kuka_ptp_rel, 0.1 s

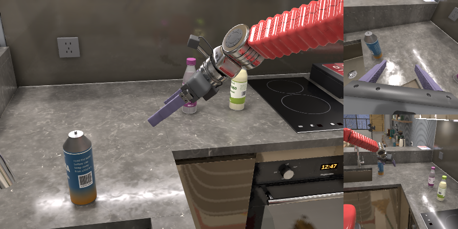R joints -35 4 113 42 27 -57, 480 421 1076, 35 62 -70, 87 -50 -1, 102. Camera -326 540 1479, 88 -16 -45, -17 -99 1

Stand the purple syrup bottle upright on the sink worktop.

PTP_REL {A1 1.59, A2 0.25, A3 -0.53, A4 -1.19, A5 -0.24, A6 1.41}
